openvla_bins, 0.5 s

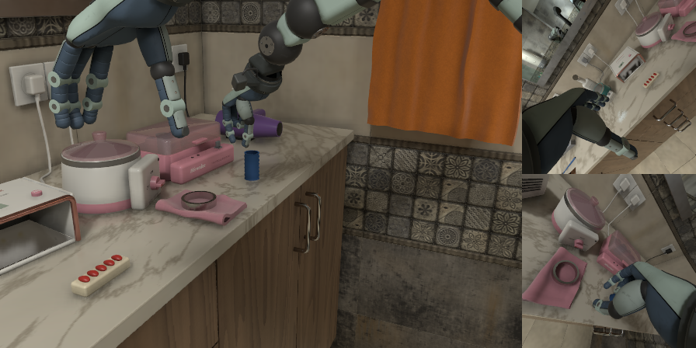R -40 -64 895, 1 94 33, -65 -25 72, 14, tips 13 21 104, 13 58 106, 6 37 62, -8 34 55. L -110 -46 409, 0 94 33, 90 14 -41, 81, tips 13 10 103, 18 -89 104, 3 -89 105, -11 -90 102. Camera 370, 0 -94 -33

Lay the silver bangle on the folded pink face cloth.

done
